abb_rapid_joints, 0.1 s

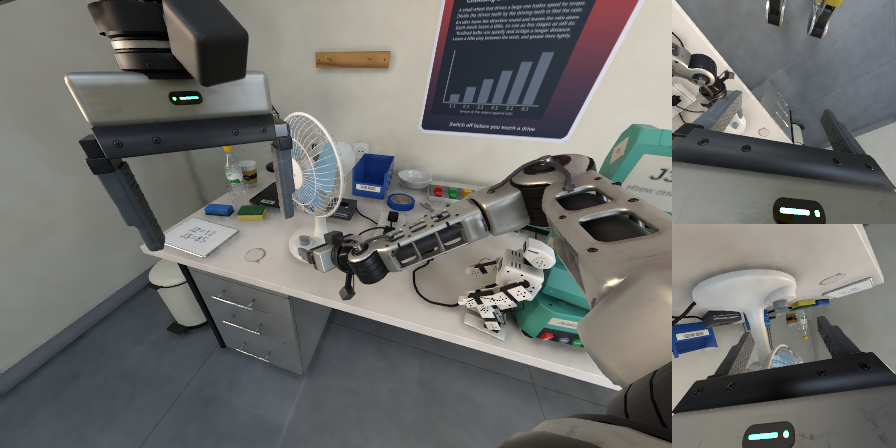R joints 91 51 -124 112 -4 -51 110, 560 -209 100, 90 11 -43, -11 99 0, 88. L joints 113 7 -72 90 -66 109 -90, 340 -28 362, 0 0 -100, 0 100 0, 110. Torso joints 313. Camera 119 -39 485, 74 -37 -56, -44 -90 0
T_ROB_R: MoveAbsJ [91.4,51.1,-124.1,112.2,-3.8,-50.7,110.3], vmax, fine, tool0;
T_ROB_R: g_MoveTo 88.2;
T_ROB_L: MoveAbsJ [112.9,7.3,-72.4,89.6,-66.0,109.1,-90.0], vmax, fine, tool0;
T_ROB_L: g_MoveTo 110.0;
Set_torso [313.4];

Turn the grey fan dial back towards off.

T_ROB_R: MoveAbsJ [91.3,47.8,-122.5,116.4,1.3,-61.1,109.6], vmax, fine, tool0;
T_ROB_R: g_MoveTo 100.2;
